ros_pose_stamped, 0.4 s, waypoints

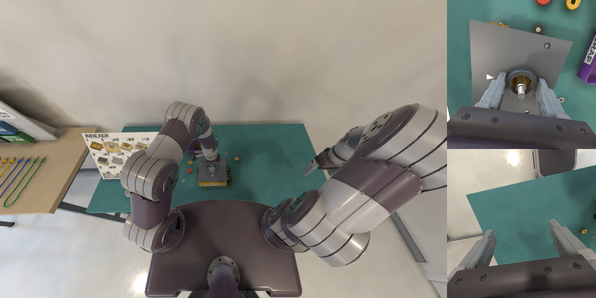R 267 -393 305, 0 0 -100, 0 100 0, 94. L 396 63 101, 1 1 -100, 100 3 1, 54. Base. Head 0 57. Camera 12 -2 873, 54 0 -84, 0 -100 0
right_pose: {position: {x: 0.2666, y: -0.3927, z: 0.3049}, orientation: {x: 0.000, y: 1.000, z: 0.001, w: 0.002}}
right_gripper: {position: 0.0940}
left_pose: {position: {x: 0.3961, y: 0.0627, z: 0.1012}, orientation: {x: -0.696, y: -0.718, z: -0.004, w: 0.000}}
left_gripper: {position: 0.0536}
base: {forward: 0.0000, left: 0.0000, turn_left: 0.000}
head: {pan: -0.002, tilt: 0.995}

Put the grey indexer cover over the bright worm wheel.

left_pose: {position: {x: 0.3960, y: 0.0624, z: 0.0940}, orientation: {x: -0.695, y: -0.719, z: -0.004, w: 0.001}}
left_gripper: {position: 0.0447}
base: {forward: 0.0001, left: -0.0002, turn_left: 0.000}
